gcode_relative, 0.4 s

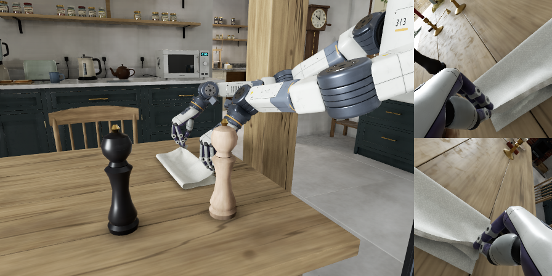R 661 -404 55, 2 0 -100, 97 26 2, 0, tips 13 51 122, 21 48 125, 1 51 127, -13 47 122, -27 49 110. L 586 -162 55, 1 -1 -100, -98 -21 0, 0, tips 13 -42 124, 22 -49 125, 5 -51 125, -13 -47 122, -28 -49 109. Base. Camera 710 629 365, -13 -95 -27, -99 13 0

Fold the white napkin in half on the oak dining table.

T1 G91 G1 X-3.2 Y-2.6 Z-21.8 A0.2 B0.6 C0.6 S0.0
T2 G91 G1 X-3.1 Y0.1 Z-21.6 A0.1 B0.1 C0.4 S0.3
